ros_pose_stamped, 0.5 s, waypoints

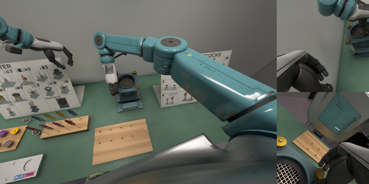R 484 -14 156, 0 0 -100, -98 20 0, 31, tips 15 24 124, 21 70 125, 4 70 125. L 634 189 253, 0 0 -100, -59 80 0, 19, tips 15 -30 125, 21 -64 126, 4 -64 125. Base. Head -19 53. Camera 153 -24 536, 57 -20 -80, -33 -95 0
right_pose: {position: {x: 0.4845, y: -0.0142, z: 0.1556}, orientation: {x: -0.631, y: 0.776, z: 0.000, w: 0.000}}
right_gripper: {position: 0.0308}
right_thumb: {thumb_x: 0.0146, thumb_y: 0.0239, thumb_z: 0.1240}
right_index: {index_x: 0.0215, index_y: 0.0695, index_z: 0.1247}
right_middle: {middle_x: 0.0038, middle_y: 0.0699, middle_z: 0.1251}
left_pose: {position: {x: 0.6341, y: 0.1893, z: 0.2531}, orientation: {x: -0.313, y: 0.950, z: 0.000, w: 0.001}}
left_gripper: {position: 0.0194}
left_thumb: {thumb_x: 0.0150, thumb_y: -0.0298, thumb_z: 0.1245}
left_index: {index_x: 0.0212, index_y: -0.0643, index_z: 0.1258}
left_middle: {middle_x: 0.0037, middle_y: -0.0641, middle_z: 0.1251}
base: {forward: 0.0000, left: 0.0000, turn_left: 0.000}
head: {pan: -0.331, tilt: 0.921}

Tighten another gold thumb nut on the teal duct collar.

right_pose: {position: {x: 0.4847, y: -0.0143, z: 0.1542}, orientation: {x: -0.636, y: 0.771, z: -0.002, w: 0.001}}
right_gripper: {position: 0.0229}
right_thumb: {thumb_x: 0.0146, thumb_y: 0.0279, thumb_z: 0.1240}
right_index: {index_x: 0.0215, index_y: 0.0665, index_z: 0.1247}
right_middle: {middle_x: 0.0038, middle_y: 0.0649, middle_z: 0.1250}
left_pose: {position: {x: 0.6341, y: 0.1892, z: 0.2527}, orientation: {x: -0.312, y: 0.950, z: -0.001, w: 0.000}}
left_gripper: {position: 0.0195}
left_thumb: {thumb_x: 0.0150, thumb_y: -0.0299, thumb_z: 0.1245}
left_index: {index_x: 0.0212, index_y: -0.0647, index_z: 0.1258}
base: {forward: 0.0000, left: 0.0001, turn_left: 0.000}
head: {pan: -0.329, tilt: 0.921}
